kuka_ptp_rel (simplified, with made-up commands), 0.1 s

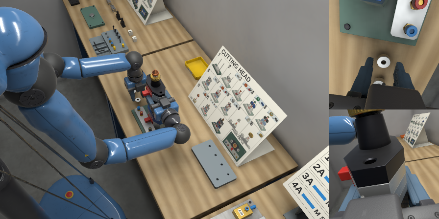R joints 24 5 76 89 -91 -98, 514 -162 200, 38 92 -2, 92 -38 0, 60. L joints -27 29 55 0 -83 -85, 540 -23 48, 0 0 -100, -92 38 0, 38. Torso joints 832. Base. Camera -49 -723 1105, 46 41 -79, 67 -74 0

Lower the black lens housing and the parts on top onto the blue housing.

R: PTP_REL {A1 0.04, A2 0.06, A3 -0.20, A4 -0.01, A5 -0.03, A6 -0.14}
R: GRIP(50.5)
